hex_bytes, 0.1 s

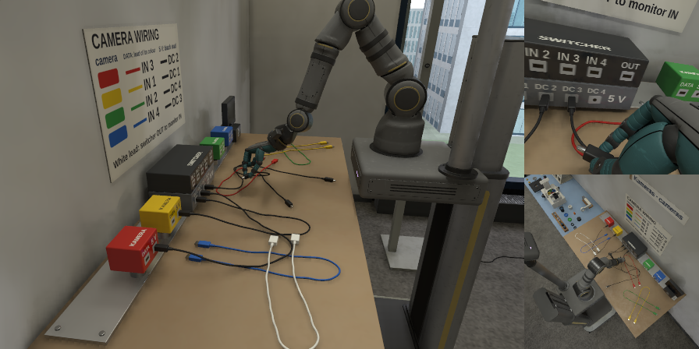R -40 428 968, -32 87 -39, -77 0 64, 2, tips 13 28 104, 14 46 105, 6 38 52. Base. Camera 495, 0 41 91, 100 -1 0

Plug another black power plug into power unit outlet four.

80D8288077A680D8B7FFF7FF8197F48057F17FD800800800800800800
